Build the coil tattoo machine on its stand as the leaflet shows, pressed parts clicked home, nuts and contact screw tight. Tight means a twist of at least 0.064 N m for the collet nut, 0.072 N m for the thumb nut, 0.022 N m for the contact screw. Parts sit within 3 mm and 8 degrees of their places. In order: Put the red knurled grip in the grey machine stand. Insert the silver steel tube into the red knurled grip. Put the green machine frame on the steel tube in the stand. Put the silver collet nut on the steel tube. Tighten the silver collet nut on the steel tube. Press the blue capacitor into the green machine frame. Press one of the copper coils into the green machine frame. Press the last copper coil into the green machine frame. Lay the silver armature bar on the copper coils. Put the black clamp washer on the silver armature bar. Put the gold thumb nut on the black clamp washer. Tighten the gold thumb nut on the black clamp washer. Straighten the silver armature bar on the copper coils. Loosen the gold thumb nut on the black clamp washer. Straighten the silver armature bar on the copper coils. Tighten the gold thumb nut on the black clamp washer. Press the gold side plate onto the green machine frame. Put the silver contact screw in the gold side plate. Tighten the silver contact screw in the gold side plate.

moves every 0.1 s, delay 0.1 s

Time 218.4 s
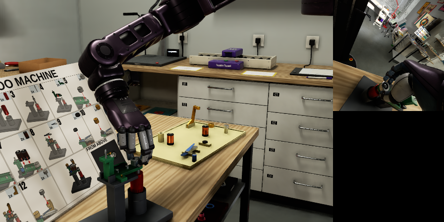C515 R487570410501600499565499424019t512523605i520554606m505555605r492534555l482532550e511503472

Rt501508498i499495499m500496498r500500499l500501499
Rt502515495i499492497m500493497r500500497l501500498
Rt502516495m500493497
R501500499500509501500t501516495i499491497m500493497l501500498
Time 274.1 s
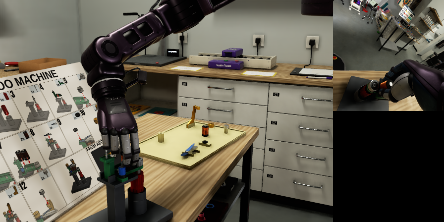C515 R483569406501600502536501407013t515524605i520550605m505549603r491536548l482535543e511503473

R501504498
Ri499497500
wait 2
R501503499t501510497i499495498m500493497e499498500
R501504499t501512497i499494498m500492496r500500499
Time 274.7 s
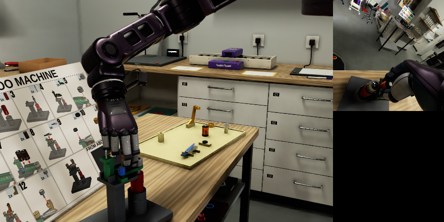C515 R483569405501600502536501407013t515524605i520550605m505548603r491536548l482535543e511503472

hold
hold
R500502500500500500500
R500500500t500509498i499496499m500494498
Rt500503499i500499499m500498499
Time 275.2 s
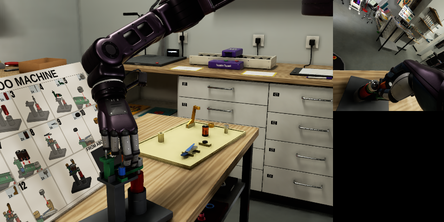C515 R483569405501600501536501407013t516523605i520549605m505548603r491536547l482535543e510503473

Rt500499500i500501500m500501500
Rt500497500i500503500m500503500
Rt500496500i500504500m500505500
Rm500504500
Rt500497500
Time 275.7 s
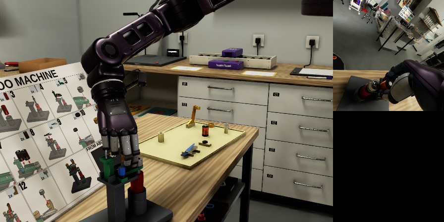C515 R483569406501600501536501407019t516520605i520553605m505551602r491536547l482535543e510503473

Rt500497500m500503501
hold
Rm500503501
Rt500501500
hold
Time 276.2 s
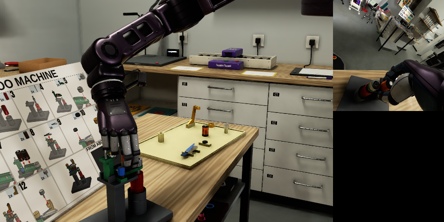C515 R483569406501600501536501407023t516518605i520554605m505554603r491536547l482535543e511503473

Rt500502500m499500500
hold
R501493498t498497500i500508500m500508501r500500501l500500501
R501482498t497496499m500511501r500499505l500498505
R501477500t497497500m500511502r500500504
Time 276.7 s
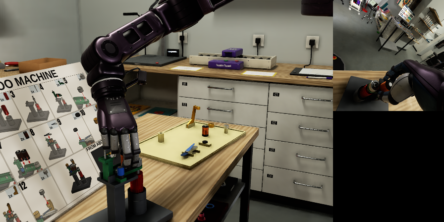C515 R483566405501600501536501407031t514516605i520560605m505560604r491535549l482534545e510501474

R503480502m500504501r500499502l500499502
R505484509t499501500i500501500m500499501r500500502l501500501
R509485519t500501500l501500501
R513486531r500500503
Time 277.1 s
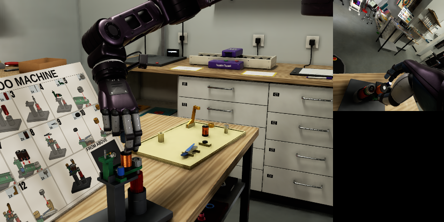C515 R485559409501600501536501407034t513516605i520562605m505563605r491535553l482533548e510498481

R518489542l500500501e511489546
R522493548l500500502
R524497549
R524501549r500499501
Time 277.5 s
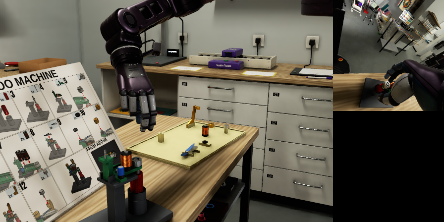C515 R492556428501600501536501407034t513516605i520562605m505562606r491535555l482533550e516494500

R521504549500500500500
R520507549
R521509550e531493536
R523509550e532491534
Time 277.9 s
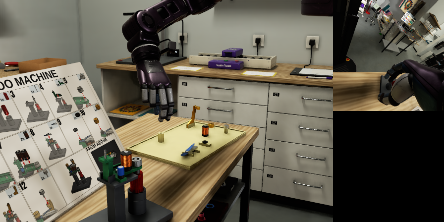C515 R501558448500600501536501407034t513516605i520562605m505562606r491534555l482533550e528492516

R523507549e533490531
R522507548499500500500e533490528
R521508549
R520510549
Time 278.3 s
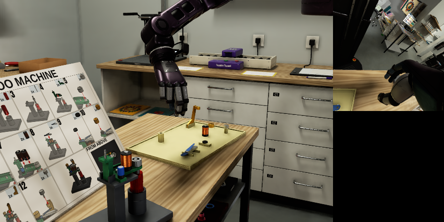C515 R510561468500600500535500406034t513516605i520562605m505562606r491534555l482533550e542488528

R520512550
R520513550
R521513549
R522513548
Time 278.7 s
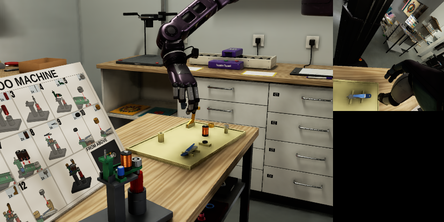C515 R518567489500600500535500406034t513516605i520562605m505562606r491534555l482533550e554484534

R522516548
R521518548500500500500
R520519547
R520520545
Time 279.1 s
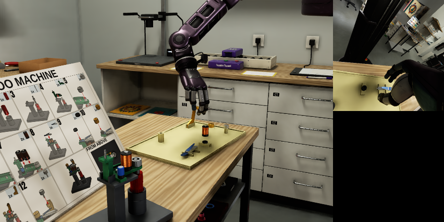C515 R527574509500600499535499406034t513516605i520562605m505562606r491534555l482533550e560482537

R520521542
R517521535
R512520525
R507515514
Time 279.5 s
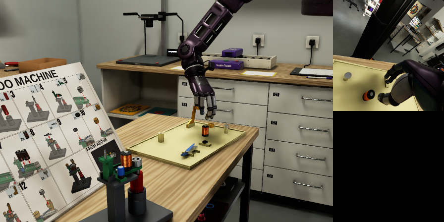C515 R534582524500600499535499406034t513516605i520562605m505562606r491534555l482533550e561486536

hold
hold
hold
hold
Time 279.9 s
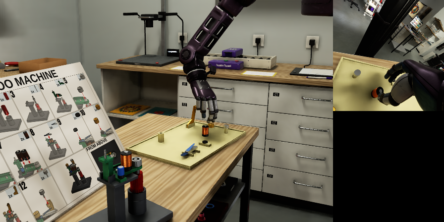C515 R535584525500600499535499406034t513516605i520562605m505562606r491534555l482533550e561487536

R500500499
hold
R498503499
R496508500e491508495
R495513501
R496515500
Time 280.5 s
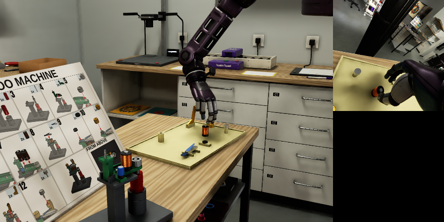C515 R534586526500600499535499406034t513516605i520562605m505562606r491534555l482533550e558490534

R499514499500500500500
R500511499
R501507499
hold
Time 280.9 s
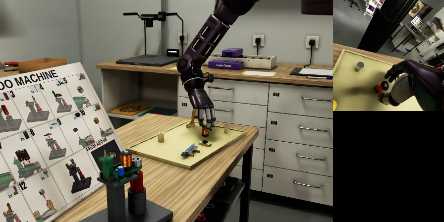C515 R533592526500600499535499407034t513516605i520562605m505562606r491534555l482533550e557494532

hold
hold
Rt500505500i500495500m500495500
hold
Rt500505500m500494500
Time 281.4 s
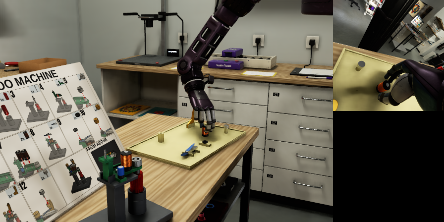C515 R533592526500600499536499407027t513519605i520559605m505559606r491534555l482533550e557494532

Rt500505500i500495500m500494500
Rt500504500m500494500
Rt500504500i500495500m500494500
Rt500504500i500495500m500494500
